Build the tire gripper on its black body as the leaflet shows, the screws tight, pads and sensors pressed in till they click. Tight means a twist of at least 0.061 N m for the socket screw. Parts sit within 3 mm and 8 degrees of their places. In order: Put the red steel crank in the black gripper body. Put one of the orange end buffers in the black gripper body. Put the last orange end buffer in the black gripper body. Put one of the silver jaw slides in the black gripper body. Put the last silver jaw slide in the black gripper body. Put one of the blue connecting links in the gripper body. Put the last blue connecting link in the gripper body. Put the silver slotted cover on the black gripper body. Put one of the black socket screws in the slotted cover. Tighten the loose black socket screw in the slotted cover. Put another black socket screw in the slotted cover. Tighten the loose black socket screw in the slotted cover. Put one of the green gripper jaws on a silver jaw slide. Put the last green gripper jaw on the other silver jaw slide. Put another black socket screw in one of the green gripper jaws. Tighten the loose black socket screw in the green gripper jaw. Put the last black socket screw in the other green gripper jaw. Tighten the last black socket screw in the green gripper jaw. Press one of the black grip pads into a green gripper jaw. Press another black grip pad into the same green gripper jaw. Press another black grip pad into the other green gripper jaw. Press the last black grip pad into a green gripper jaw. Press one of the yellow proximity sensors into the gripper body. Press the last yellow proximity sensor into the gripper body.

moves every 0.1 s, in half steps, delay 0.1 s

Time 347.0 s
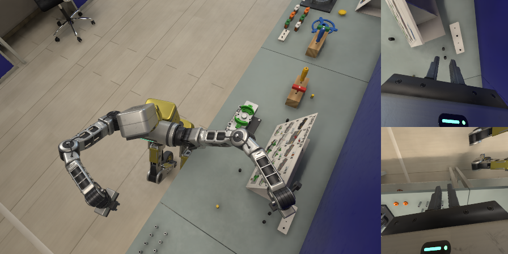C561 R369790303500600500541500591016e325742360 L560780294512599507545501411026e521741351

L563532489502492493500
L553540490502492493500
L541552492502492493500
L530564494502492493500
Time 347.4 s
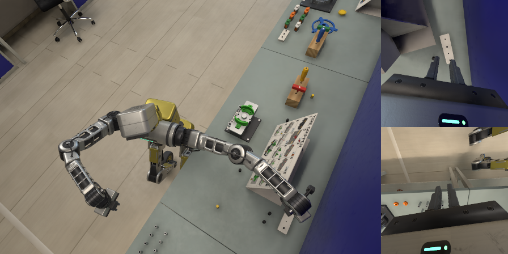C561 R369790303500600500541500591016e325742360 L573787292515598509551501414026e519749340

L517560498502492496500
L507544499
L501524499501496499500
L501510499
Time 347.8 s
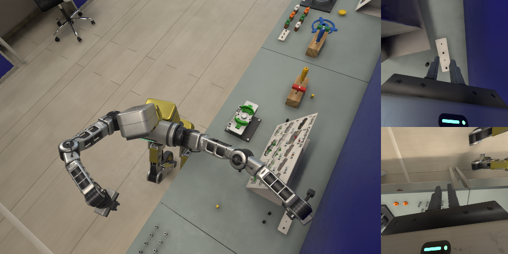C561 R369790303500600500541500591016e325742360 L576798291517598511555500416026e521753340

hold
hold
hold
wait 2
L500498503
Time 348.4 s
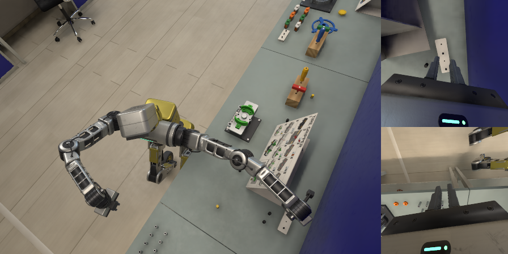C561 R369790303500600500541500591016e325742360 L576799291517598512555500417026e521753340

hold
hold
hold
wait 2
Le492490497
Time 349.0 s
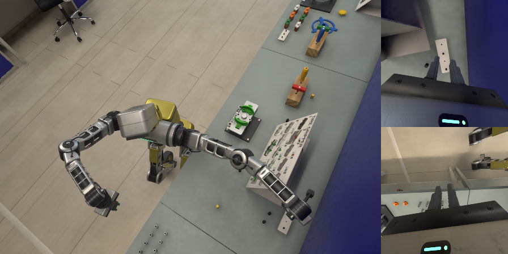C561 R369790303500600500541500591016e325742360 L576799292517598512555500417026e521753340

hold
Le486486491
hold
Le486488491
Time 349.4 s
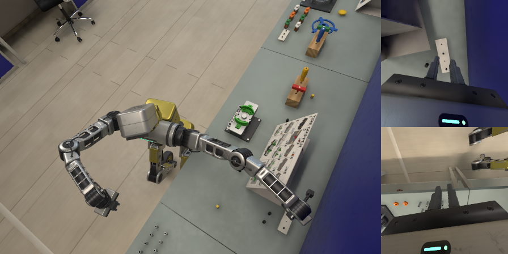C561 R369790303500600500541500591016e325742360 L576799292517598512555501417026e519750339

L499500499e485488489
Le489492491
hold
hold
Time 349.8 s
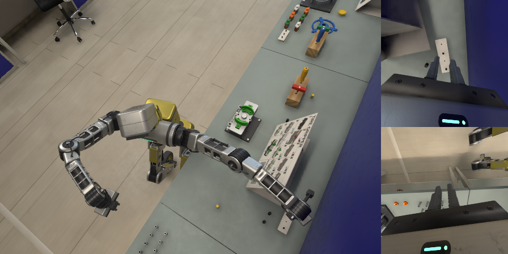C561 R369790303500600500541500591016e325742359 L576799292517598512555500417026e517749337

hold
L501500499499522499500
L503500497499540499500
L501498499500538500500
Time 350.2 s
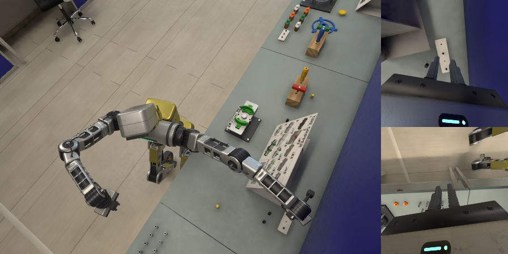C561 R369790303500600500541500591016e325742359 L576799291519598509546500411026e517745340

L501500499500526500500
L501502499500514500500
L500500500
hold
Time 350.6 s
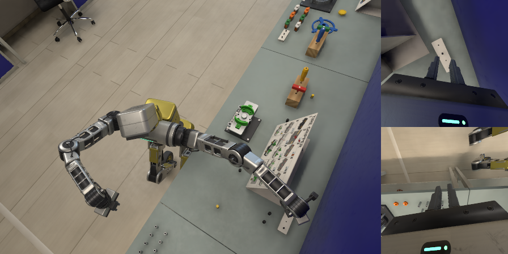C561 R369790303500600500541500591016e325742359 L576799291520598506531500405026e518744342

hold
hold
Le492496491
hold
Le489496491
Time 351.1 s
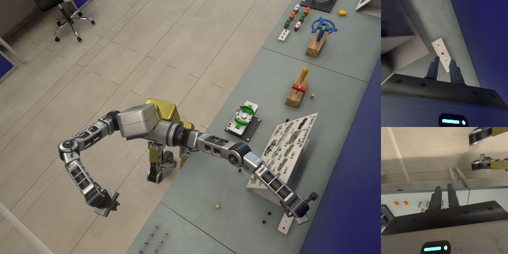C561 R369790303500600500541500591016e325742360 L576799291520598506531500405026e517744341

hold
hold
hold
L500494500500480500500
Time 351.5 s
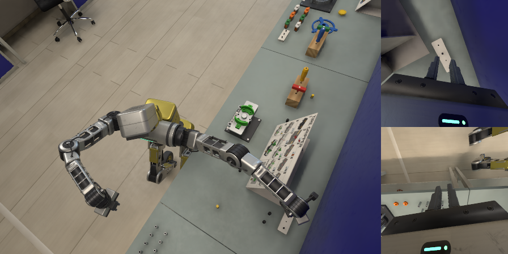C561 R369790303500600500541500591016e325742360 L576799291520598506531500405026e516743340

L500496500500460500500
L499534501500452500500
L499576501500452500500
L499590501501456501500
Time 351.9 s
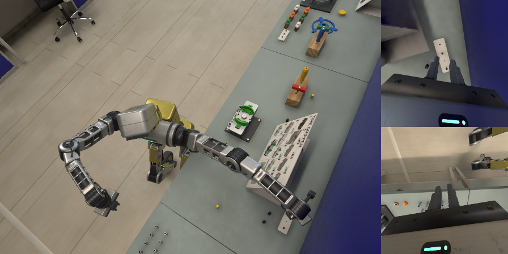C561 R369790303500600500541500591016e325742360 L576803291518598512556500417026e516749336

L499580501500462500500
L499558501499476501500
L500536500499488501500
L500518500500494500500
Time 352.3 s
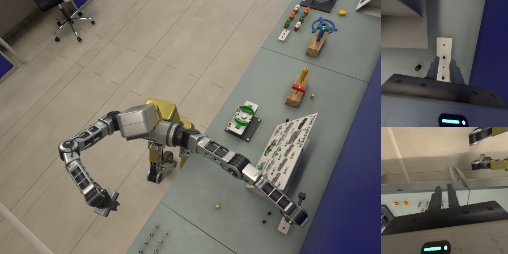C561 R369790303500600500541500591016e325742360 L576818292514598515574500433026e517757333

hold
hold
hold
hold
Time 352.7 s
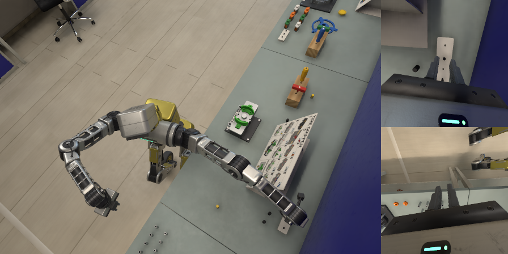C561 R369790303500600500541500591016e325742360 L576819292514598516575500434026e517757333

L503510503
L505518506500502500500
L506520503
L503516500
L500514500
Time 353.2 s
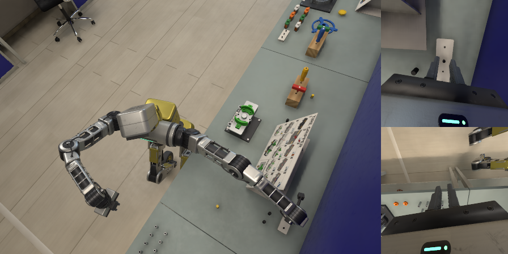C561 R369790303500600500541500591016e325742360 L577822292514598516575500433026e518759333

L499512501
L500508500
hold
hold
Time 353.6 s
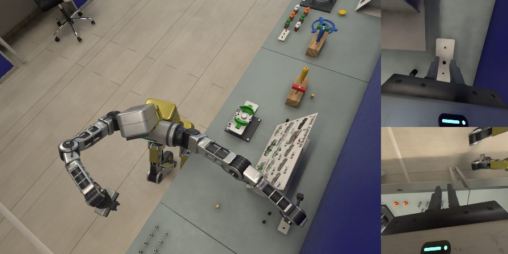C561 R369790303500600500541500591016e325742360 L577825292514598516575500433026e518759333

L500500500500500500474
hold
hold
hold
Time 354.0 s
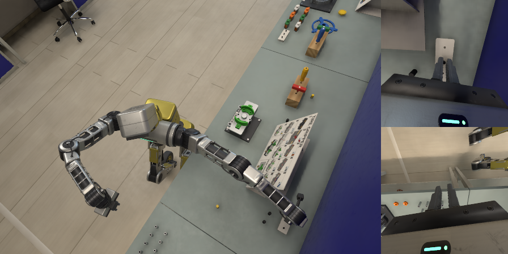C561 R369790303500600500541500591016e325742360 L577825292514598516575500433006e518759333

hold
hold
L500478500
L496450501
L480422502499502501500
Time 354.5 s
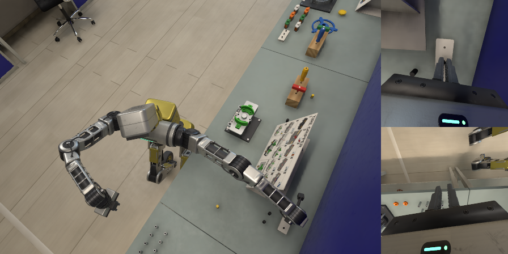C561 R370790303500600500541500591016e325742360 L577820292514598516575500433006e517757334

L464404503497504503500
L453398505497506503500
L446400509497506503500
L442402507497506503500
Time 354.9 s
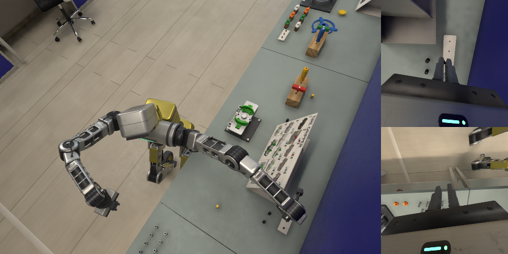C561 R369790303500600500541500591016e325742360 L567799293513598512572499430006e513739340

L442402507498506504500
L439404507498506504500
L440406509497506506500e477452537
L441408519497506506500e492462551
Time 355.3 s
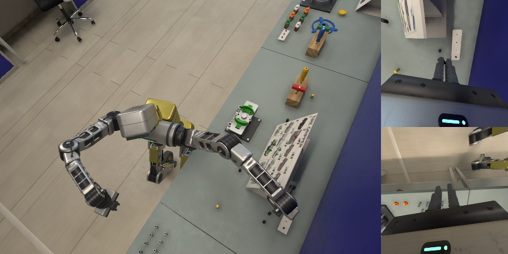C561 R369790303500600500541500591016e325742359 L554778295511599509568499427006e506726348

L445412532498506504500e503468565
L451426556498506504500e513474588
L457444580497506506500e524484609
L470466598497506506500e534502623
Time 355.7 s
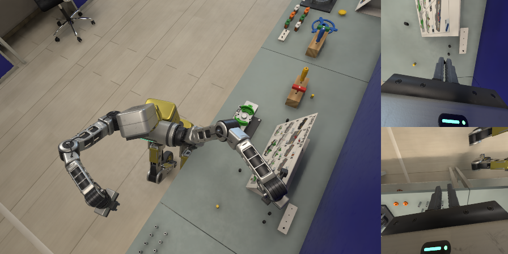C561 R369790303500600500541500591016e325742359 L544762306508599507565500424006e508720367

L477484605498506504500e541524625
L463498599498506504500e540540615
L443502580498506504500e534546593
L421500529498506504500e519528545
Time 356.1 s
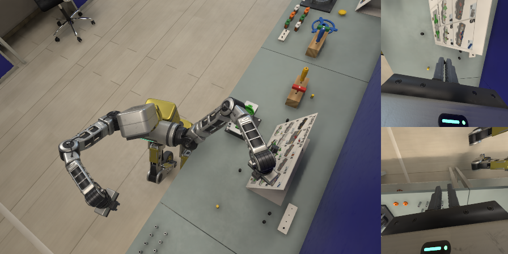C561 R369790303500600500541500591016e325742360 L535760326507600504561499421006e516727391

L406502478500506506500e515514489
L400504445500506506500e506498456
L404502431498506507500
L404500428497508506500
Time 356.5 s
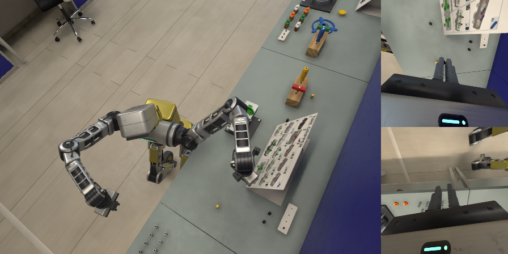C561 R369790303500600500541500591016e325742359 L516760318504600502558499419006e517726386

L407502428497508506500
L415504434497506506500e489490434
L427504442497504506500e494500437
L447504457497504506500
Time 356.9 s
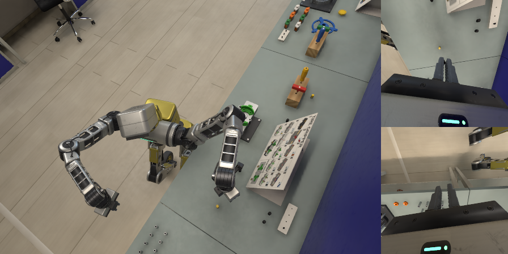C561 R369790303500600500541500591016e325742360 L498760305502600501554499416006e513723372

L463502472
L481500485
hold
hold
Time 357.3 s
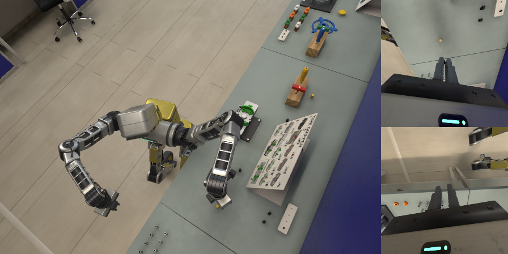C561 R369790303500600500541500591016e325742360 L493760301500600500553499415006e511722369

hold
Le496494501
Le483484508
Le473476512
hold
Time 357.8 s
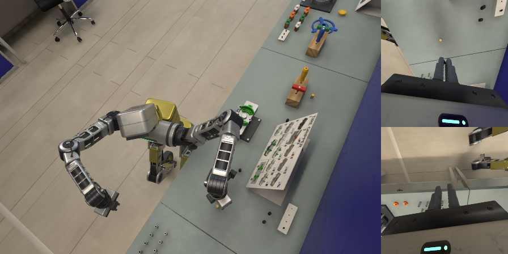C561 R369790303500600500541500591016e325742360 L493760301500600500553500415006e508719370

hold
hold
L508540482e525524480
L513578464e550550460
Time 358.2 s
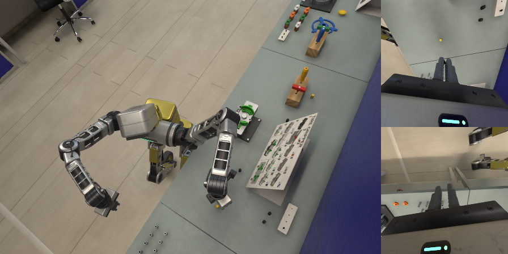C561 R369790303500600500541500591016e325742360 L493761301500600499553499415006e510720369

L516592458501500501500e544550457
L513576464e524534467
L508554476e509520478
L506536483
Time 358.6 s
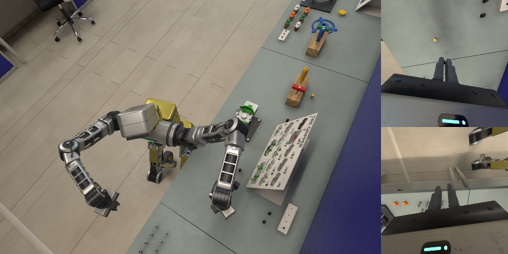C561 R369790303500600500541500591016e325742360 L496778293500600500553500415006e516728362

L503518492
hold
hold
hold
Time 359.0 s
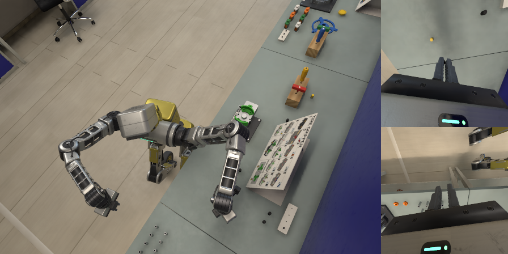C561 R369790303500600500541500591016e325742360 L497782291500600500553500415006e516729361

hold
B500500502
B500500507
B500500515
B500500524
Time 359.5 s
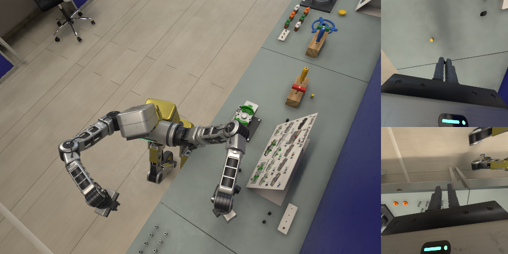C561 R371790302500600500539500592016e326742358 L498781292500600500555500416006e517729363

L503500500 B500500532
R503500500 B500500539
L501500501 B500500545
B500500552
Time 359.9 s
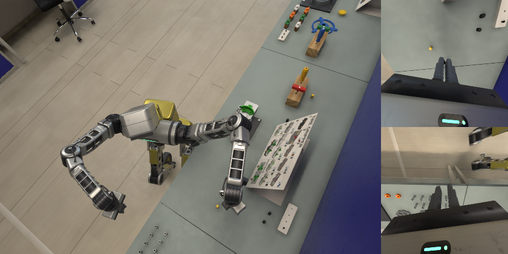C561 R382790299500600500530500595016e332742348 L510781302500600500563500422006e522729375

B500500559
L501500501 B500500565
B500500569
R501500499 B500500573
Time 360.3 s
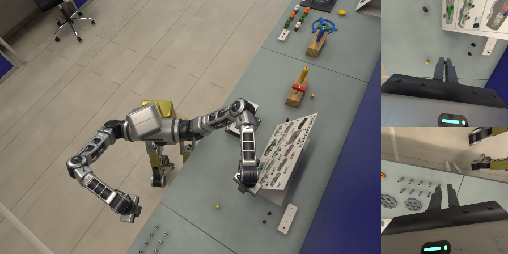C561 R403790295500600500512500599016e346742334 L528781321500600500576500435006e527729396

B500500577
B500500581
B500500583
B500500584
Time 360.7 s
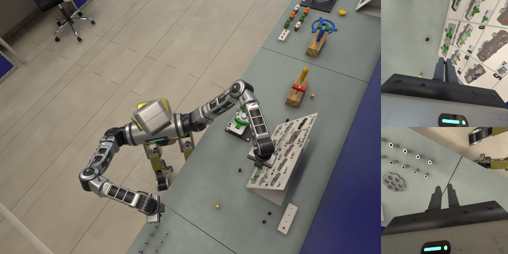C561 R430790295500600500489500599016e366742320 L546781350500600500589500454006e527729423

B500500584
B500500584
B500500583
B500500581
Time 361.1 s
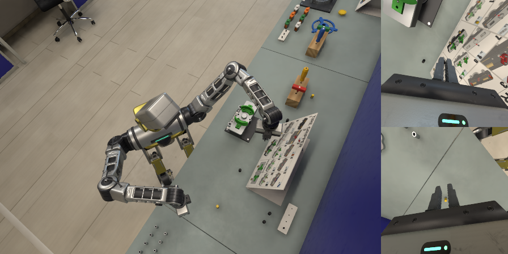C561 R458790303500600500464500593016e390742310 L557781384500600500597500478006e520729451

B500500578
B500500575
B500500571
B500500566
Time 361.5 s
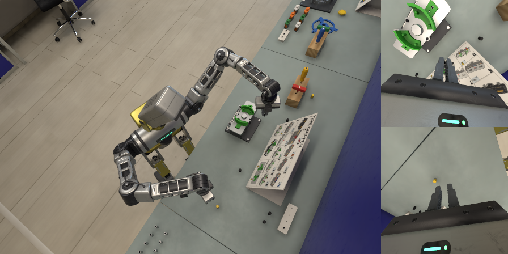C561 R482790316500600500444500583016e413742307 L559781418500600500600500501006e508729473

B500500560
B500500554
B500500548
R499500499 B500500542
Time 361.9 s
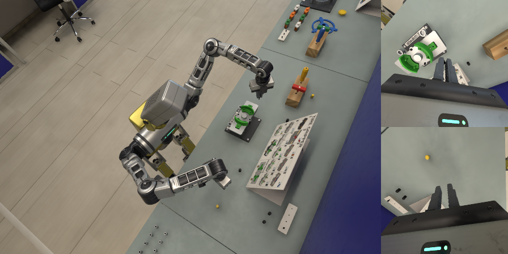C561 R497790329500600500430500572016e430742309 L555781443500600500598500518006e496729488

L500500497 B500500534
B500500526
R499500499 B500500518
L501500499 B500500510
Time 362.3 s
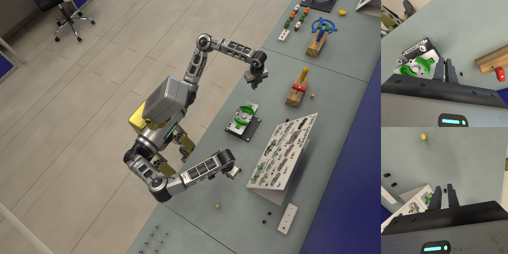C561 R504790337500600500424500565016e438742310 L551781456500600500596500527006e490729494

R499500499
hold
hold
hold
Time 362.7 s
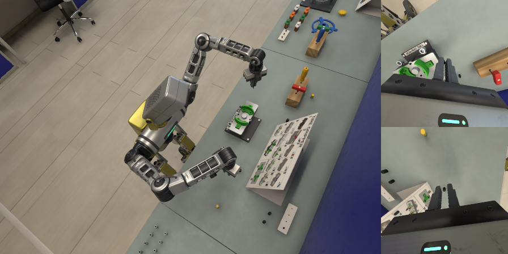C561 R505790338500600500423500564016e438742310 L551781457500600500596500528006e489729494

L480500464504522502500
L462500426507544502500
L454500409511552500500
L456502410508554500500e520488468
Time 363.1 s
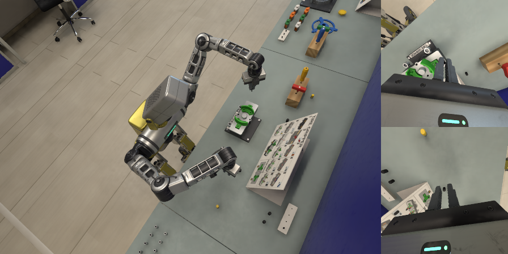C561 R505790338500600500423500564016e438742310 L546781447500600504600500508006e491725489

L456502410508554500500e528498471
L454502412508552500500e537504469
L456502410509552498500e538502462
L457504412509554498500e535500455
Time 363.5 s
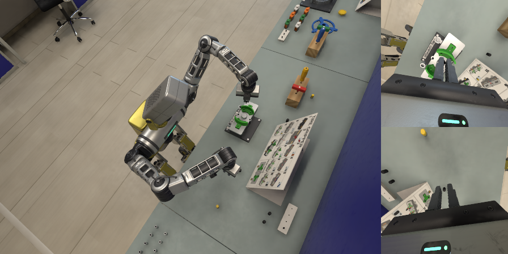C561 R505790338500600500423500564016e439742310 L536782428503599511595500469006e497725482

L459512410507554496500e538504449
L460522415507552496500e543510449
L470538435504548496500e543518461
L483552458503540497500e539526475
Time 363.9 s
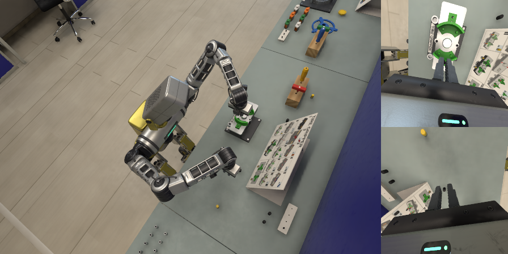C561 R505790338500600500423500564016e439742310 L528785410512598515576501435006e506726471

L492550480501524499500e527524488
L498536491e516516496
L499518499
hold
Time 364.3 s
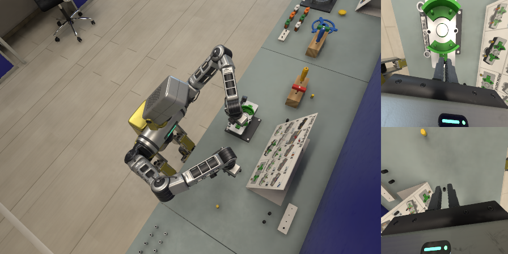C561 R505790338500600500423500564016e439742310 L526794406515598514566501425006e510730469

hold
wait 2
L501504501
L501510504
L501516504
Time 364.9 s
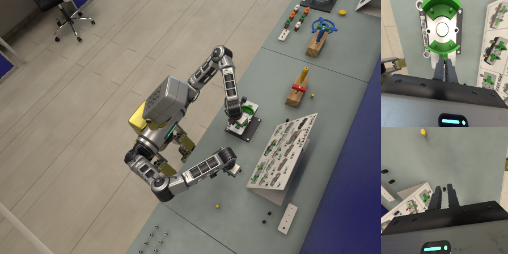C561 R505790338500600500423500564016e438742310 L526795407515598514566500425006e510730470

L501516501
L501516501
L500514500
L500508500
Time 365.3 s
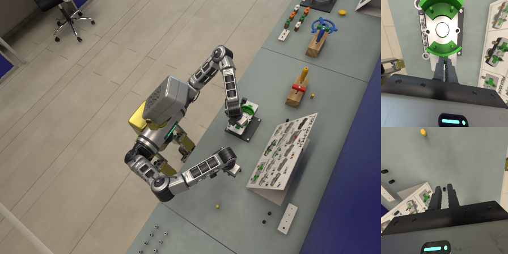C561 R505790338500600500423500564016e439742310 L526798407515598514566501425006e511731470

hold
hold
L500508500
L500514500
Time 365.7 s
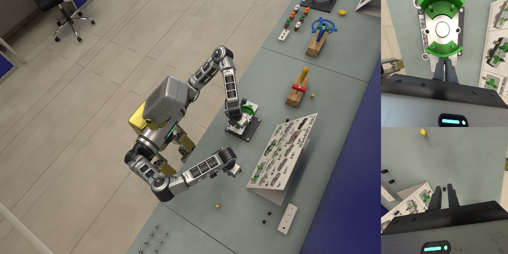C561 R505790338500600500423500564016e439742310 L526799407515598514566500425006e511731469

hold
L500504500
hold
hold
L500504500
L500506500
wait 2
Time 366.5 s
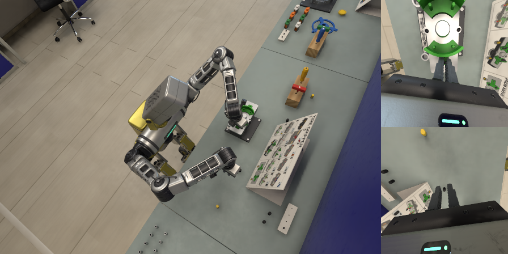C561 R505790338500600500423500564016e439742310 L526801407516598514566500425006e511731469

L500506500500500500514
L500506500500500500510
hold
hold
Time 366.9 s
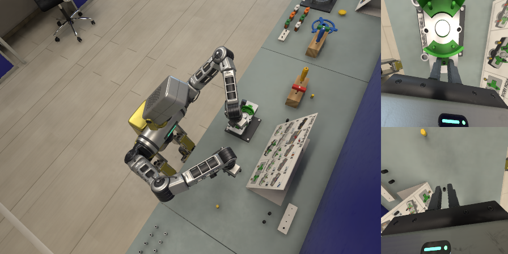C561 R505790338500600500423500564016e439742310 L526801407516598514566500425016e511732469

L500484500
L500458500
L499454499496500504500
L497474497488500514500
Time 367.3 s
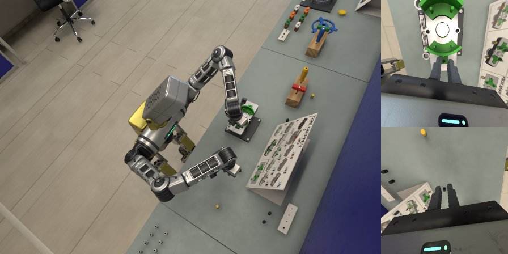C561 R505790338500600500423500564016e439742310 L526795407515598513566500425016e510730470

L497496497482500519500
L497502497481500520500e514534533
L497502497484482515500
L499500499493448507500
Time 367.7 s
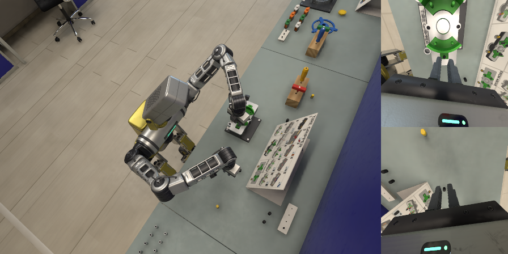C561 R505790338500600500423500564016e439742310 L526794406501600500570499428016e511736476

L500500500499422501500
L500500500500414500500e489484497
L500500500500432500500
L500500500500466500500
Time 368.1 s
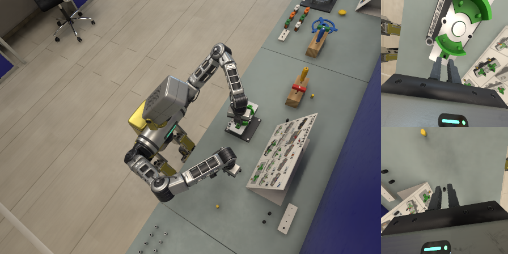C561 R505790338500600500423500564016e439742310 L526794406500600500597500476016e509732476

hold
hold
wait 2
L500524500
L500544503
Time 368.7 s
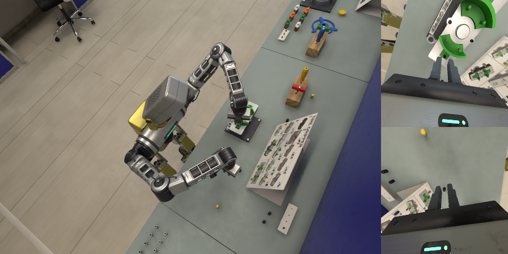C561 R505790338500600500423500564016e439742310 L526795406501600500598499479016e509732476

L500536503
L500516500
hold
L500502500
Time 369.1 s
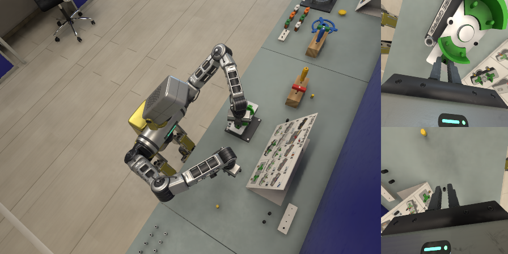C561 R505790338500600500423500564016e439742310 L525801406500600500598500479016e510733475

L501500501500500500484
hold
L500500500
hold
